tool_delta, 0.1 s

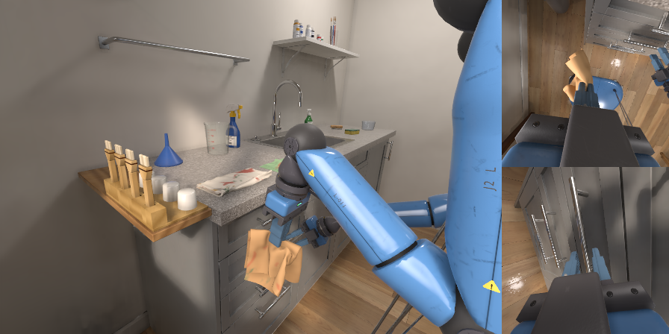R 157 522 740, -73 62 28, -48 -77 43, 27. L 62 307 445, -16 98 14, 67 0 75, 3. Base. Camera 1199, 0 31 95, 100 -1 0

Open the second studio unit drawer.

R501500521 L500500500500500500497 B500500500
